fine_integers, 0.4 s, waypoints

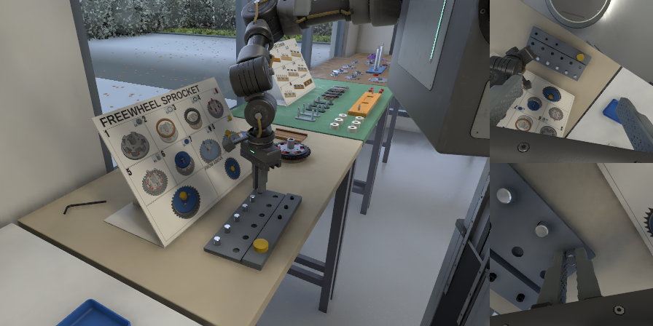R 403 -150 911, 0 0 -100, 72 -69 0, 12. L 317 16 1345, 0 0 -100, 0 100 0, 110. Base. Camera 296 588 1358, 17 -87 -45, -98 -19 0
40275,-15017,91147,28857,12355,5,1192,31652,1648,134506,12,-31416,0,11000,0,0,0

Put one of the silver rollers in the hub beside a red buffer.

40204,-15342,93358,28857,12336,34,44,31642,1659,134514,9,-31418,0,11000,-17,-1,-1
